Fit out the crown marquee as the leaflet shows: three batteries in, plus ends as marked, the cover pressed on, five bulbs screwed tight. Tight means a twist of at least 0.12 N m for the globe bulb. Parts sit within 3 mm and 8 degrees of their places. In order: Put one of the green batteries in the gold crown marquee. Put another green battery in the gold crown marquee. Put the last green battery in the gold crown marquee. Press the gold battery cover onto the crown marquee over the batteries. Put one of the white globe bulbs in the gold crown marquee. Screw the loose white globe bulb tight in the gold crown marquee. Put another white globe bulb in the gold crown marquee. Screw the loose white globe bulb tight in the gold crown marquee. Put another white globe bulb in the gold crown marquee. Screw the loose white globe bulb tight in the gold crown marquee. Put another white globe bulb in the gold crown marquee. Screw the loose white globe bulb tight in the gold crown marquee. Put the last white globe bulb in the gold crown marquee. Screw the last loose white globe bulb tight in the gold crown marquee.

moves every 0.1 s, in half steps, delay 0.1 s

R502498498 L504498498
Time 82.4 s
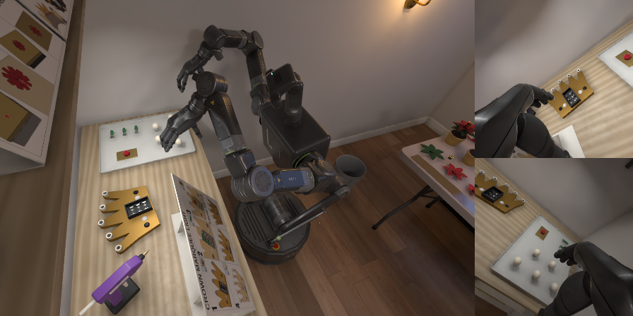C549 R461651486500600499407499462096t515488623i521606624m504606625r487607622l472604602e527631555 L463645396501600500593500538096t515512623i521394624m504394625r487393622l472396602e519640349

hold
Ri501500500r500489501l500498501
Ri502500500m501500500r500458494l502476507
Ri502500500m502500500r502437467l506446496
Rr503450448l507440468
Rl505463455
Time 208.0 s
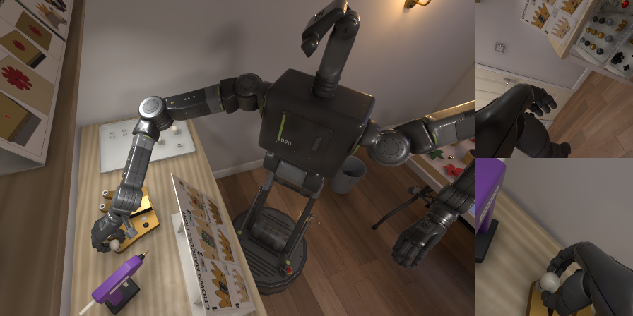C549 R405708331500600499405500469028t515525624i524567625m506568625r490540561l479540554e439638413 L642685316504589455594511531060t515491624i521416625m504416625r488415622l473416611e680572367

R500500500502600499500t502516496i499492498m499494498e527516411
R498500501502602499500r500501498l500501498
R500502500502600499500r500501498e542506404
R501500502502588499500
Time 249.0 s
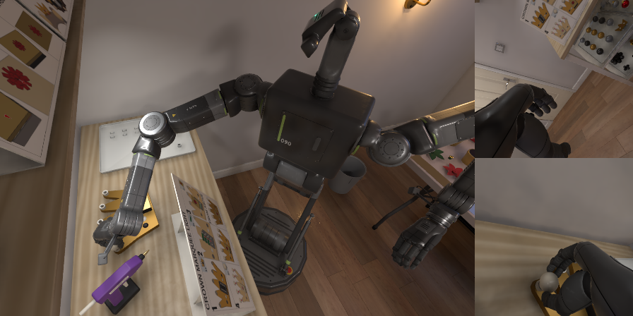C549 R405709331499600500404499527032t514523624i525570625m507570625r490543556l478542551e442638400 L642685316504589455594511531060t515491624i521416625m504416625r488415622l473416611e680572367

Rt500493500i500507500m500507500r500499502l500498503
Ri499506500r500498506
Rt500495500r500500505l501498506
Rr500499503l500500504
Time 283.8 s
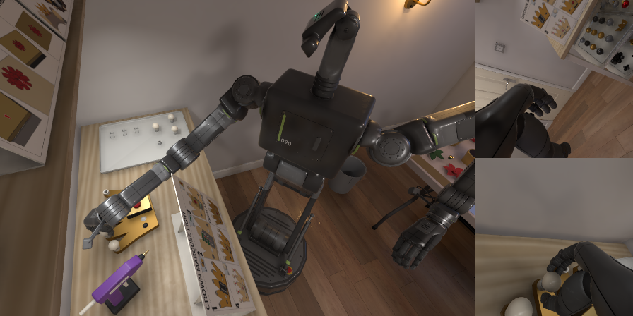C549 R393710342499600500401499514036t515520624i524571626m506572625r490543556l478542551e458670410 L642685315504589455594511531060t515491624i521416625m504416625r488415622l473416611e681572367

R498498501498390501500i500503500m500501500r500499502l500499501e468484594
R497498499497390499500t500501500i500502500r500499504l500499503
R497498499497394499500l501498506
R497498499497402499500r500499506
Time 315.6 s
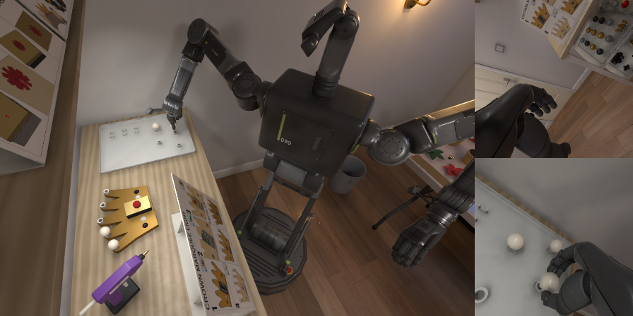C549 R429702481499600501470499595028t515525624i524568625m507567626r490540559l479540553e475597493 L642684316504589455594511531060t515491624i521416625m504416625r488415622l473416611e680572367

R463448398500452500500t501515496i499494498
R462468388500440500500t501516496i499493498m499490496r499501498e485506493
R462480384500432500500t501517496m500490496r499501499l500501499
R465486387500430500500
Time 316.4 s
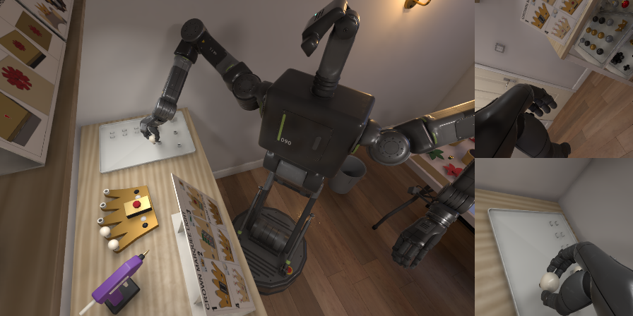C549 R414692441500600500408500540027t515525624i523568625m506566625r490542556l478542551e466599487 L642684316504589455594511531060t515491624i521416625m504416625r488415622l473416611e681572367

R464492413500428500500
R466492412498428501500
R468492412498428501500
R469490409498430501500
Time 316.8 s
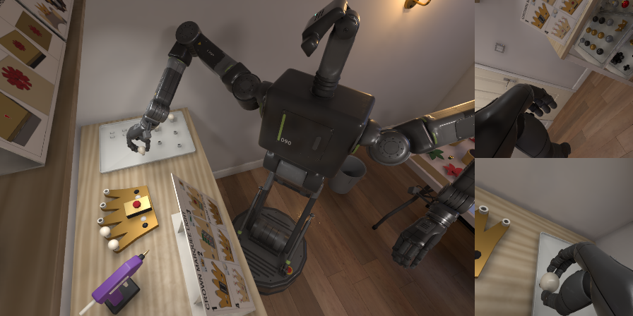C549 R407691423500600500401500490027t515525624i523568625m506566625r490542556l478542551e461601483 L642684316504589455594511531060t515491624i521416625m504416625r488415622l473416611e681572367

R470488407498430501500e471518474
R470492411500432500500
R469496414500432500500
R469500420500438500500
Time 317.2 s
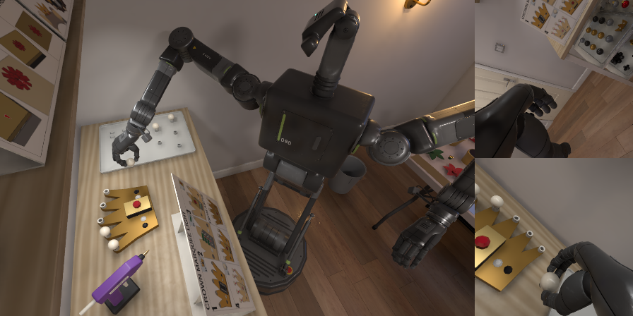C549 R400689404500600500418500443027t515525624i523568625m506566625r490542556l478542551e454605476 L642684316504589455594511531060t515491624i521416625m504416625r488415622l473416611e680572367

R467500421498442501500
R466502417499440503500t500517495m500490496r500501500
R464500400499436503500
R460500385500434500500
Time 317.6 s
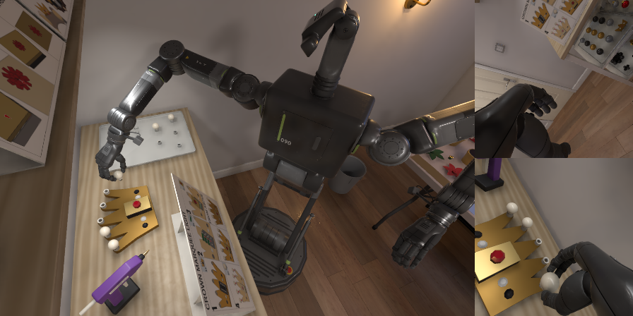C549 R393690387500600500450500413027t515525624i523568625m506566625r490543556l478542551e445617465 L642684316504589455594511531060t515491624i521416625m504416625r488415622l473416611e680572367

R456508380500438500500
R456522386499448503500
R464536400499466503500
R475544426501484502500
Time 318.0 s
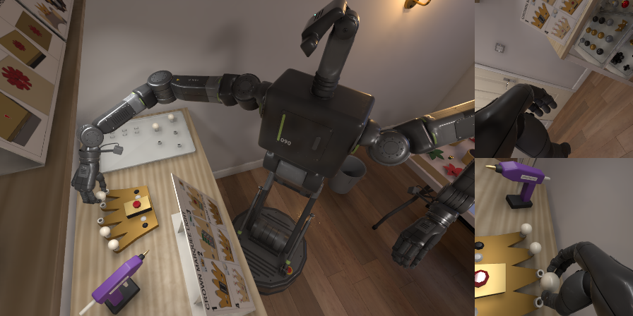C549 R384693363501600499488499401027t515525624i523568625m506567625r490543556l478542551e438634437 L642684316505589455594511531060t515491624i521416625m504416625r488415622l473416611e680572367

R486546461
R493538488
R498520501501500502500
hold
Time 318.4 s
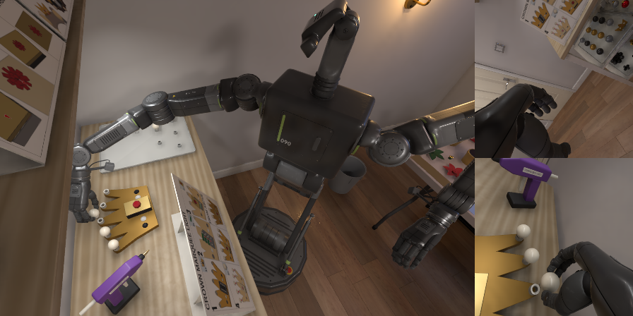C549 R382702356501600499492500400027t515525624i523568625m506567625r490543556l478542551e438639428 L642685316504589455594511531060t515491624i521416625m504416625r488415622l473416611e680572367

hold
R499500498
hold
R499504498
R499508498t499516496m500489496
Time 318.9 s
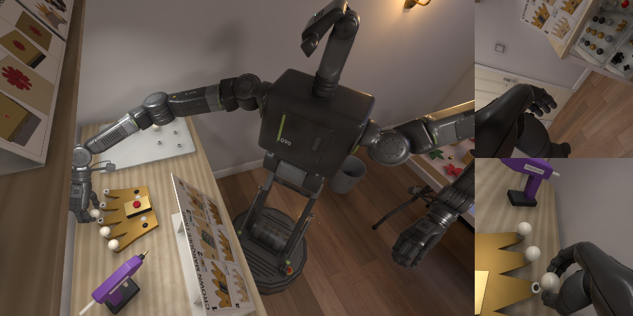C549 R382702356500600499493500400027t515525624i523568625m506567625r490543556l478542551e438639428 L642684316504589455594511531060t515491624i521416625m504416625r488415622l473416611e680572367

R499510498
R501508497
R501508497
R501510497
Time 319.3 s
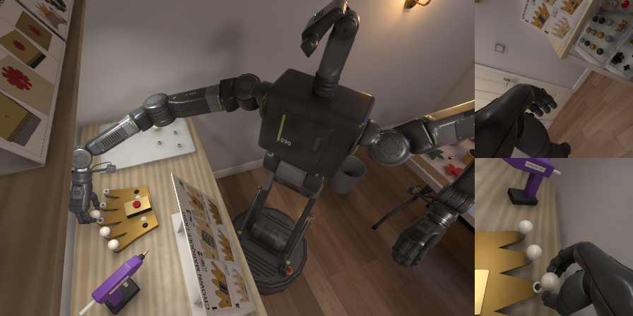C549 R382704356500600499493499400027t514525624i524567625m506567625r490543556l478542551e438640427 L642684316504589455594511531060t515491624i521416625m504416625r488415622l473416611e680572367

R501512497
R501512497
R499512498
R499512498
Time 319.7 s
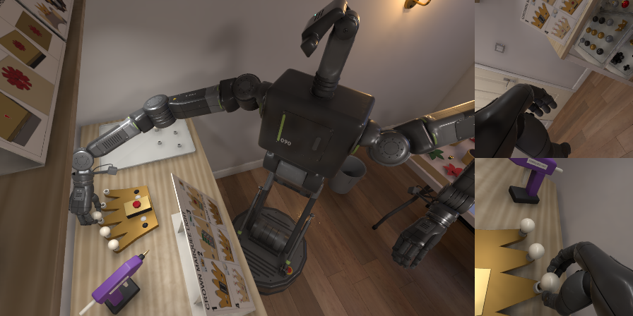C549 R382707356500600500493500400027t514525624i524567625m507567625r490543556l478542551e439641427 L642684316504589455594511531060t515491624i521416625m504416625r488415622l473416611e680572367

R499512498
R501508497t501517496i500494499
R499498498
hold
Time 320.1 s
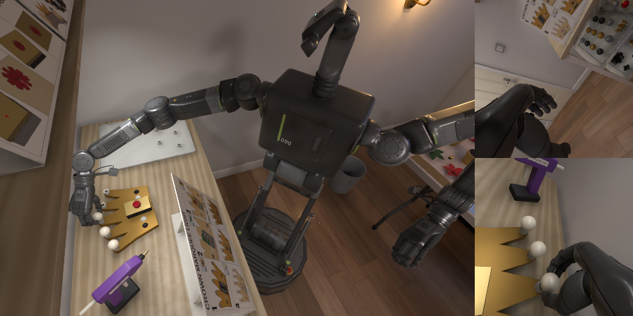C549 R382708356500600499492499400027t514525624i524567625m507567625r490543556l478542551e439641426 L642685316504589455594511531060t515491624i521416625m504416625r488415622l473416611e680572367

R499500498
hold
hold
R501500497
R501500497500506500500
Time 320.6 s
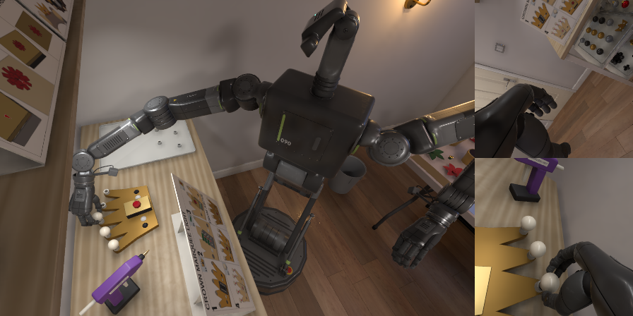C549 R382708356500600499492499400027t514525624i524567625m507566625r490543556l478542551e439641426 L642684316504589455594511531060t515491624i521416625m504416625r488415622l473416611e680572367

R499500498500530500500t502517496m499489495
R499500498500554500500
R500500500500566500500
R500500500500566500500
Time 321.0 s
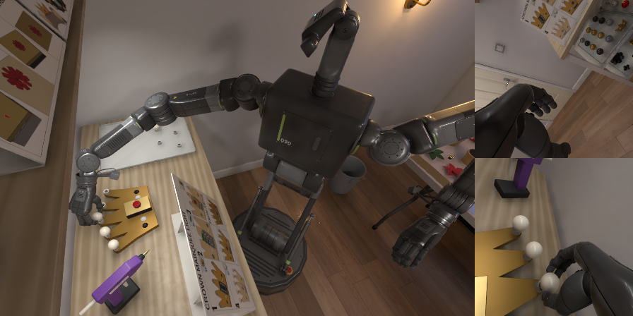C549 R382708356500600500462500408027t514525624i524567625m506566625r490543556l478542551e439639434 L642684316504589455594511531060t515491624i521416625m504416625r488415622l473416611e680572367

R499500498500564500500
R501502497500562500500e502502512
R501502497500568500500e508526504
R501502497500578500500e514546491
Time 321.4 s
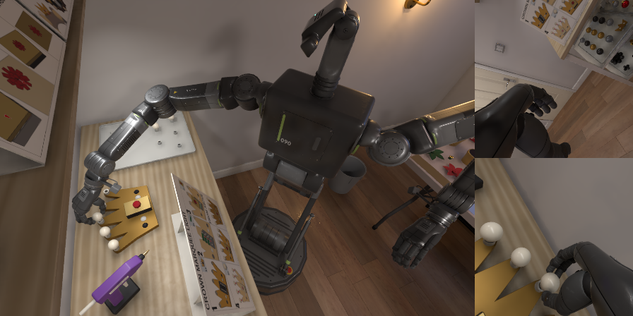C549 R381708356500600500429500429027t514525624i524567625m506567625r490543556l478542551e439639437 L642685316504589455594511531060t515491624i521416625m504416625r488415622l473416611e680572367

R499502498500586500500
R499502498500594500500t504517496
R501502497500602500500
R501502497500606500500
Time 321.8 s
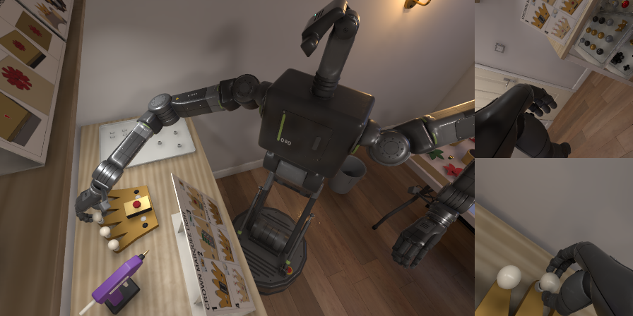C549 R381708357499600499401499485027t515525624i524567625m506566625r490543556l478542551e441647429 L642684316504589455594511531060t515491624i521416625m504416625r488415622l473416611e680572367

R501502496502604499500
R501502496502602499500
R501500497502588499500
R501500497502550499500
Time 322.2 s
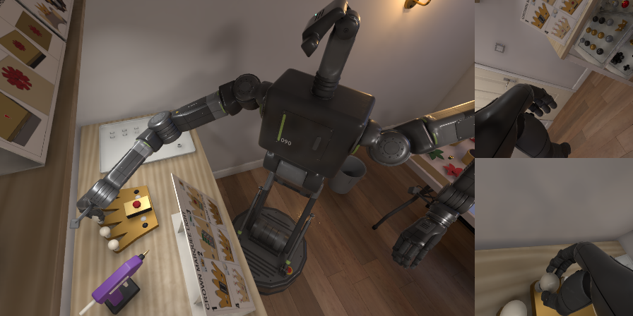C549 R381708357499600499416499555027t515525624i524567625m506566625r490543556l478542551e445651408 L642685316504589455594511531060t515491624i521416625m504416625r488415622l473416611e680572367

hold
R500500500501504497500
hold
hold
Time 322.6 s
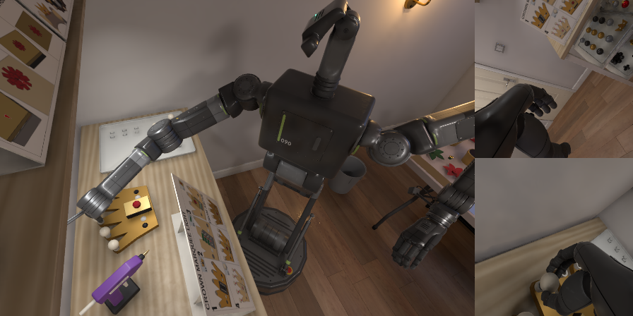C549 R382708357499600500425499566027t516525624i524567625m506566625r490543556l478542551e445650405 L642685316504589455594511531060t515491624i521416625m504416625r488415622l473416611e680572367

hold
Rt501513497i499496499m500492497
R499502498t501512497
hold
Rt501513497
Rt501514497m500491497
hold
Rt501515497i499495499
Rt501513497m500492497
Rt500505499i499498500m500496499
Rt500499500i500501500m500501500
R499502498500498500500t500499500i500501500
R499502498500496500500t500498500i500502500m500502500
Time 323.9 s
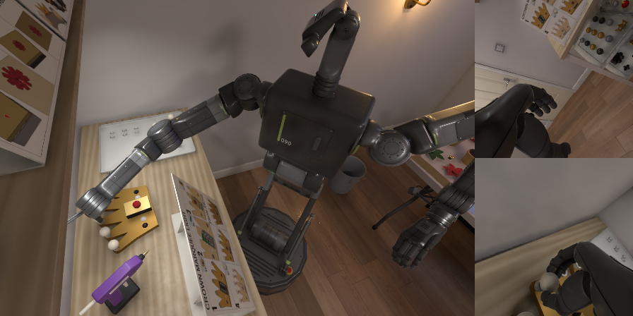C549 R382708357499600500425499566030t515523625i524569625m506568625r490543556l478542551e445650405 L642685316504589455594511531060t515491624i521416625m504416625r488415622l473416611e680572367

R497502499500466500500t500498500i500502500m500502500
R497502497500430500500t500496500i500504500m500504500
R498500501500406500500t500497500e479490606
R500498500500398500500t500499500m500503500r500499502l500499502
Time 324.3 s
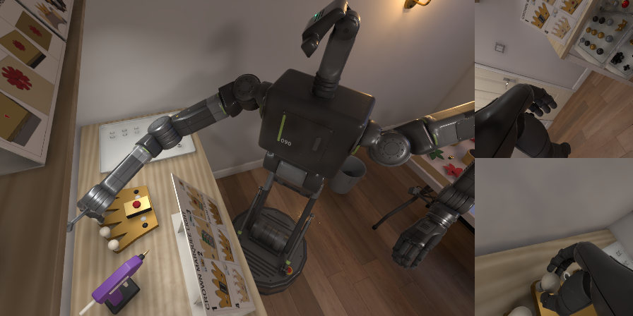C549 R381709356499600500404499530037t515520624i524572626m506571625r490543556l478542551e443650418 L642685316504589455594511531060t515491624i521416625m504416625r488415622l473416611e680572367

R502498499500396500500r500497504l500499503
R502498499499398498500r500498506l501498506
R499498498497406499500r500499503l500499504
R499498498497414499500r500500502l500500503e492468541
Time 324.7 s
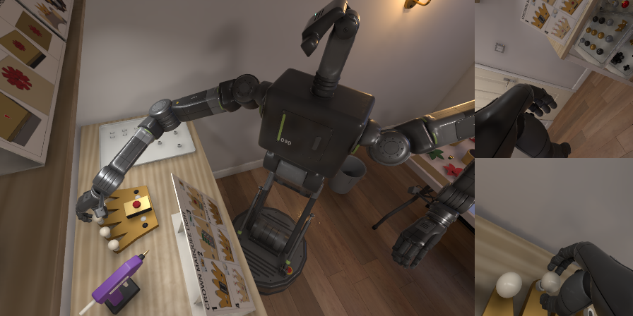C549 R382709356500600500409500459038t515520624i524573626m506573625r490540562l478540556e441645434 L642684316504589455594511531060t515491624i521416625m504416625r488415622l473416611e681572367

R499498496497420499500r500500502l500500502
R495496498498428501500
R497498497498432501500i499500500r500500502
R499498496498434501500r500500502l501500501
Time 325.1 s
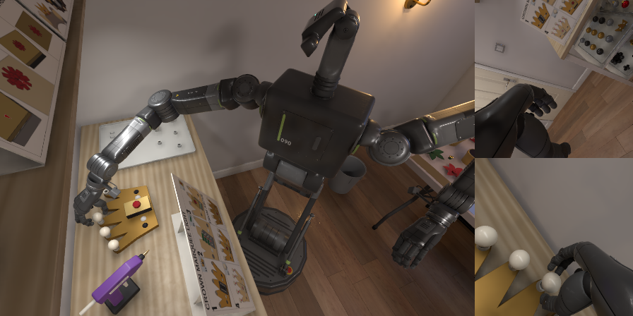C549 R382708356500600500442500418038t515520624i524573626m506573625r490540564l478540558e440642436 L642684316504589455594511531060t515491624i521416625m504416625r488415622l473416611e681572367

R499498498500432500500r500500502
R499498498500430500500r500500502
R501498496500438500500l500499501
R502500495500462500500
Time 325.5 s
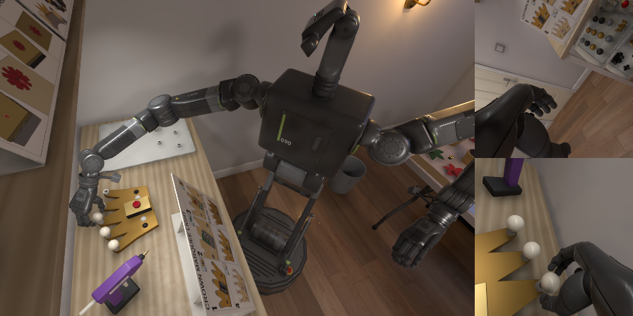C549 R382708356500600499481499402038t515520624i523573626m506573625r490540566l479540559e440645428 L642684316504589455594511531060t515491624i521416625m504416625r488415622l473416611e681572367

hold
hold
hold
Rt500504500i500496500m500496500
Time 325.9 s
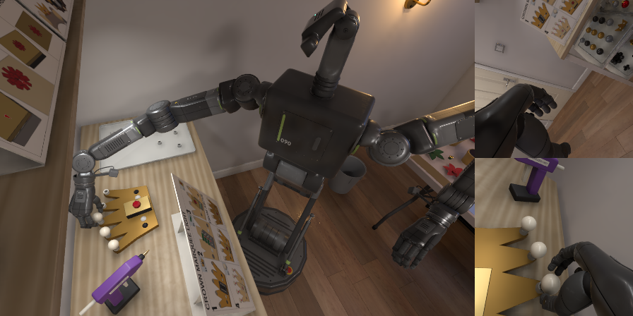C549 R382708355500600499492499400038t515520624i523573626m506573625r490540566l479539560e440645426 L642684316504589455594511531060t515491624i521416625m504416625r488415622l473416611e681572367

R497500499t500505500i500495500m500495500
R496500499t500505500i500495500m500495500
Rt499500500i500494500m500495500
R497500497500502500500i500494500m500495500
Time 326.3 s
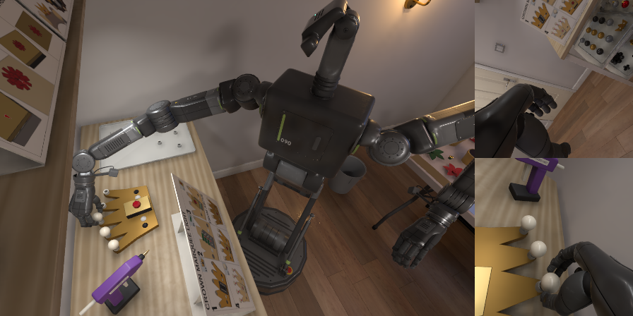C549 R382708356500600499492500400031t516523625i523568626m506568625r490540566l479539560e440645425 L642684316504589455594511531060t515491624i521416625m504416625r488415622l473416611e681572367

R497500499500506500500t499504499i500498499m500499499
R496500501500530500500t500513497i500497498m500498498r500500498l500501498
R498500501500556500500t501520495i499495498m500496498r500500497l501500497
R499498498500568500500t501519495i499492498m500494498r500500497l501500497
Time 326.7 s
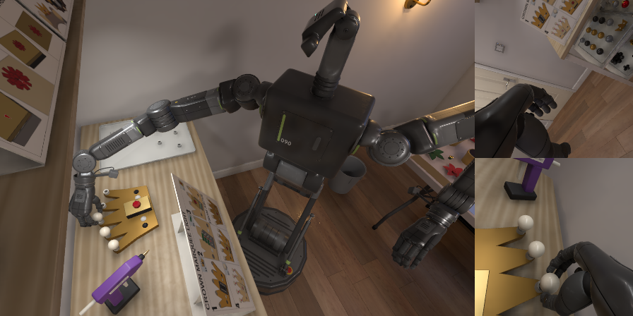C549 R381709356500600500471500404028t515524624i524567625m506567625r490540564l479539558e440644431 L642685316504589455594511531060t515491624i521416625m504416625r488415622l473416611e681572367

R501498496498568501500m500493498r500500497l501501497
R501498496498566501500t502517496i498491498r500500497l501500497
R501498496500566500500r500500497l500500498e505516507
R500498494500576500500r500500497l500500498e517546494
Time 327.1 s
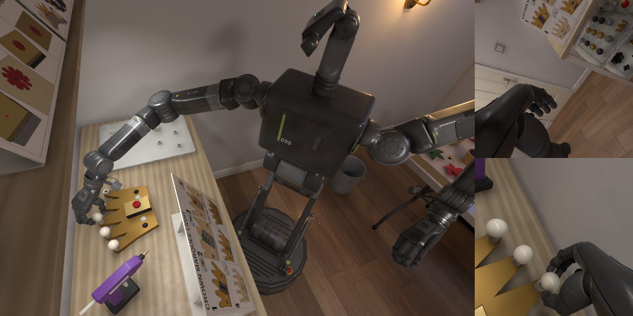C549 R381708356499600499435499424027t515525624i524567625m506567625r490540561l479540555e441643437 L642684316504589455594511531060t515491624i521416625m504416625r488415622l473416611e681572367

R499500496500586500500e520554478
R499500496500596500500r500501497l500501498
R499500498500602500500
R499500498500602500500
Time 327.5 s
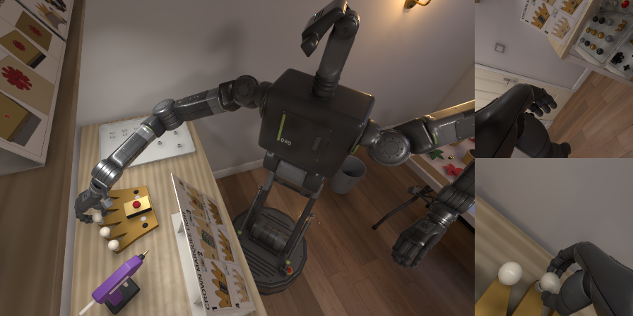C549 R381708356499600499403499476027t515524624i523567625m506566625r491541558l479540553e444653429 L642684316504589455594511531060t515491624i521416625m504416625r488415622l473416611e680572367

R499500498502604499500t504518496r499501499l500501499
R499500498502606499500
R499500498502602499500
R502500499502570499500t504518495r500502499
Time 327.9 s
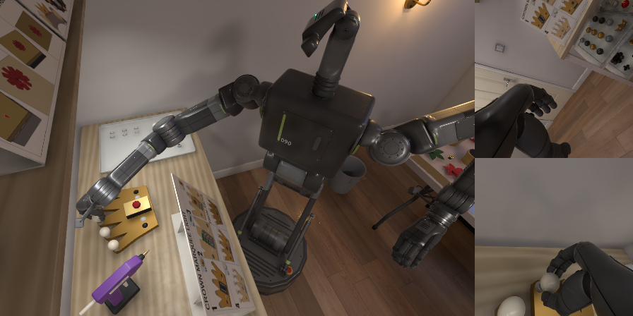C549 R381708357499600499412499548027t515524624i523567625m506566625r490541557l478541551e447656408 L642685316504589455594511531060t515491624i521416625m504416625r488415622l473416611e680572367

R502500499502532499500
hold
hold
hold
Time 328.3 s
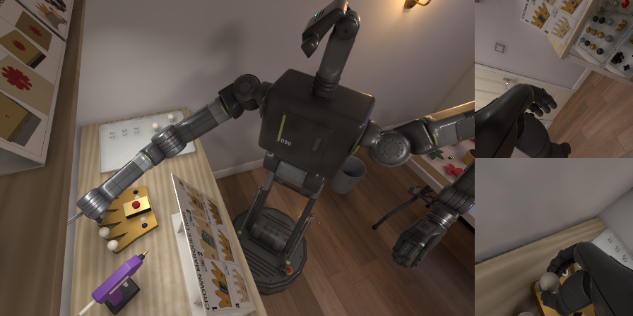C549 R381709357498600500425499566027t516525624i523567625m506566625r490543556l478541551e448655403 L642685316504589455594511531060t515491624i521416625m504416625r488415622l473416611e680572367

Rt501511498i499494499m500496499
Rt500502500i500499500m500499500
Rt500499500i500501500m500501500
R500500500499492498500t500499500i500501500m500502500
R499500498499458498500t500498500i500502500m500502500
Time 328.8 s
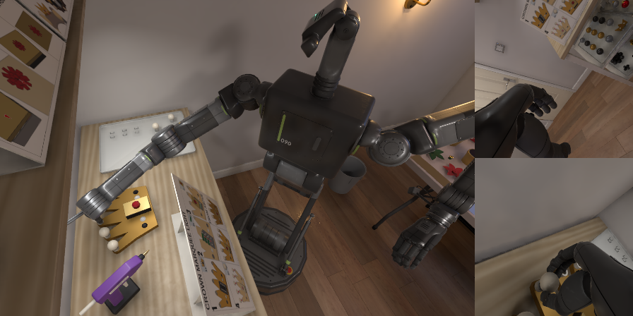C549 R381708357499600500423499564031t516523625i524569626m506568625r490543556l478541551e448655404 L642685316504589455594511531060t515491624i521416625m504416625r488415622l473416611e680572367

R499500498500422500500t500498500i500502500m500502500e480504592
R502500499500402500500t500496500i500504500m500504500
R502500499500398500500t500498500
R499500498500398500500t499499500r500500503l500499504
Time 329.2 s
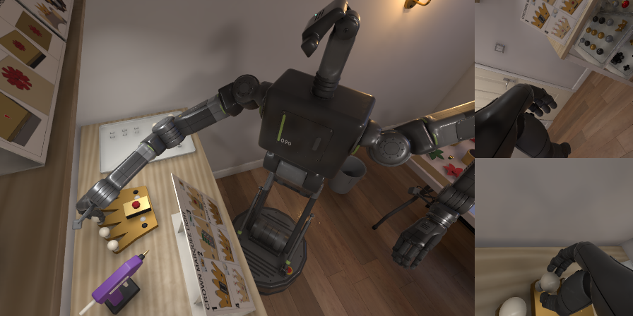C549 R381709356499600500401499516037t516520625i524572626m506571625r490543556l478541551e445655424 L642685316504589455594511531060t515491624i521416625m504416625r488415622l473416611e681572367

R497498499499398498500m500501500r500499504l500499503
R499496498499406498500r500498507l500498506
R499496496497414499500r500499504e486466539
R499500496498420501500r500500503l501499504
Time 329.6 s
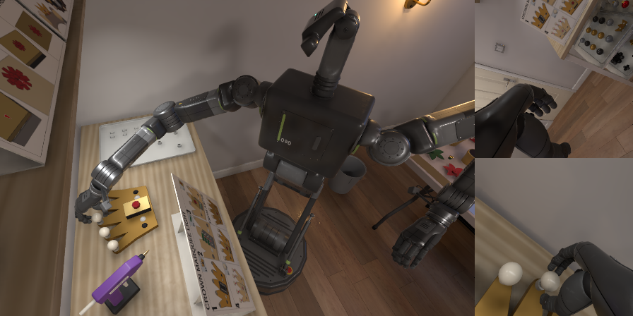C549 R382708356500600500418500443039t515520625i524573626m506573625r490541563l478539557e443649436 L642685316504589455594511531060t515491624i521416625m504416625r488415622l473416611e680572367

R497500499498426501500r500500502
R497500499497428499500
R497498499497428499500
R499500498500426500500r500499501
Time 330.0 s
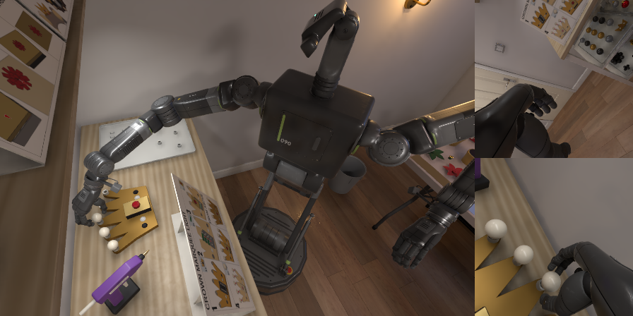C549 R381709356500600499458500409039t515520625i524573626m506573625r490541564l479539559e442648434 L642684316504589455594511531060t515491624i521416625m504416625r488415622l473416611e680572367

R501500496500428500500
R502500495500450500500r500499501
hold
Rr500500501
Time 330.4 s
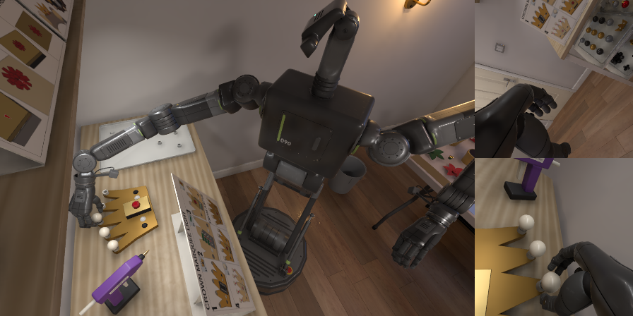C549 R382709355501600499492499400039t515520625i524574626m506573625r490540565l479539559e441648425 L642684316504589455594511531060t515491624i521416625m504416625r488415622l473416611e680572367

hold
R498498501500500500500
hold
R499500498
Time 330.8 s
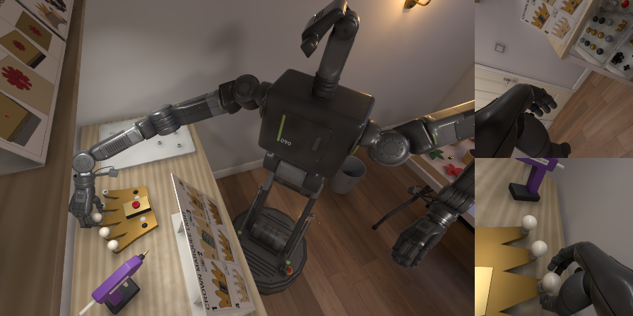C549 R382709356500600499492499400039t515520625i524574626m506573625r490540566l479539559e441648425 L642684316504589455594511531060t515491624i521416625m504416625r488415622l473416611e680572367

Rt500506500i500493500m500495500
R499500496
Rt500506500i500493500m500495500
R497498497t500501500i500498500
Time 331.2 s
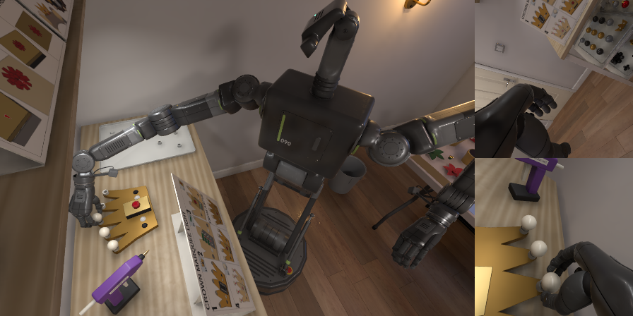C549 R381709355501600499492499400030t515524625i524568626m506569626r490540566l479539559e441648424 L642684316504589455594511531060t515491624i521416625m504416625r488415622l473416611e680572367

R497498497t500507499i499495499m500497499r500500499
R497498497500502500500t501514497i499492498m500495498r500500497l500500498
R497500497501516502500t501519495i499490497m500493497l501500497
R497500499501544502500r500500497
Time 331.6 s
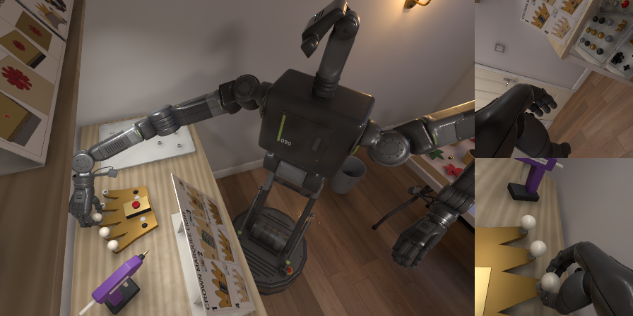C549 R381709355500600500488500401028t516524625i524566626m506567625r490540564l479539557e442648425 L642685316504589455594511531060t515491624i521416625m504416625r488415622l473416611e680572367

R499498498500566500500t501520494i498489497m500492497r500500497l501501497
R501500497498574501500m500492498r500500497
R501500497498574501500t501519495r500500497l500500498e506506534
R501498497500574500500r500500497l500500498e515530512
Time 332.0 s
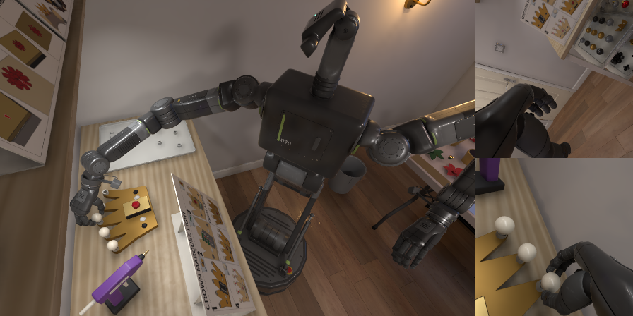C549 R381709356499600500443499418027t515525624i524567626m506568625r490540560l479540554e442648436 L642684316504589455594511531060t515491624i521416625m504416625r488415622l473416611e680572367

R501500496499584498500e526554489
R499500498500594500500
R499500498500602500500t503519495r500501498l500501498
R499500498502602499500
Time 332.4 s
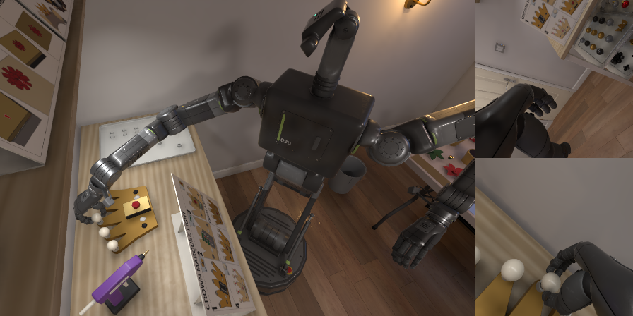C549 R381709356499600499405499469027t514525624i524566626m506567625r490540558l479540552e446657431 L642684316504589455594511531060t515491624i521416625m504416625r488415622l473416611e680572367

R501500497502604499500
R501500497502602499500t504519495r499501499l500501499
R502500499502604499500
R502500499502600499500
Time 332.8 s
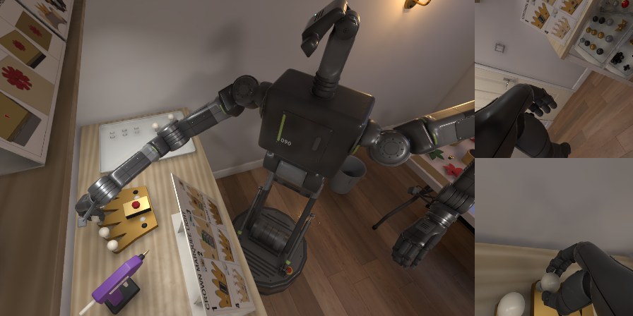C549 R381709356499600499409499541027t515525625i524566626m506567625r490542556l478541551e450661411 L642685316504589455594511531060t515491624i521416625m504416625r488415622l473416611e680572367

R504500499502566499500r500502499
R503500497502528499500
hold
hold
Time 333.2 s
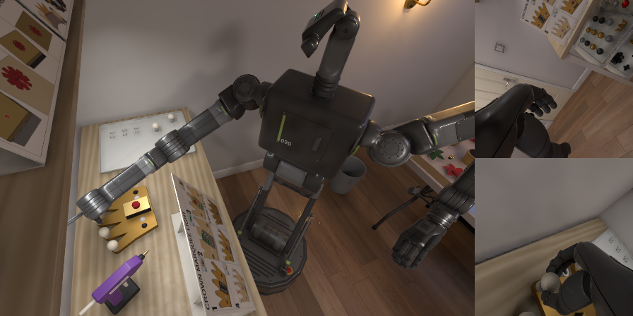C549 R381709356499600500425499566027t515525625i524566626m506567626r490543556l478542550e451658401 L642685316504589455594511531060t515491624i521416625m504416625r488415622l473416611e680572367

hold
R502498499t501511498i499494499m500495499
Rt500501500i500499500m500499500
R500498500t500499500i500501500m500501500
R500500500502492499500t500498500i500501500m500501500
R499500498500460500500t500498500i500502500m500502500
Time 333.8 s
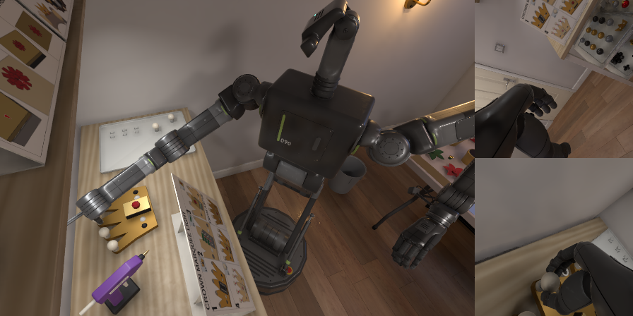C549 R381709356499600500424499565030t515524625i525569626m506569626r490543556l478542550e451658401 L642685316504589455594511531060t515491624i521416625m504416625r488415622l473416611e680572367

R497500499500422500500t500497500m500502500
R497500499499402498500t500496500i499506499m500505499r500499502l500500502
R500500500499398498500t500498500i499504499m500504499r500498506l500499503e483496606
R500498500500398500500m500502499r500499504l501498506
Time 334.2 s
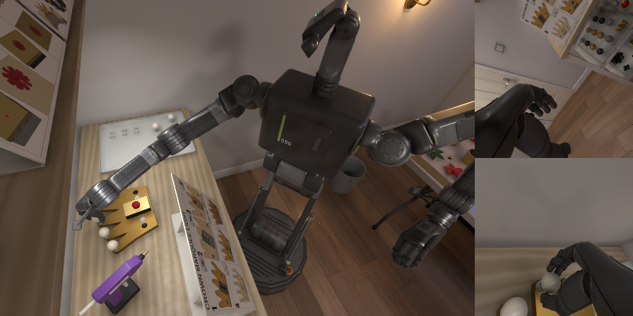C549 R381709356500600500400500507039t515520625i524574626m506574625r490542558l478541552e449661421 L642685316504589455594511531060t515491624i521416625m504416625r488415622l473416611e680572367

R499498498500398500500r500497504l500499503
R499500496497402499500r500498504l501498503
R499498496497406499500l501499503e482464545
R497498499497412499500
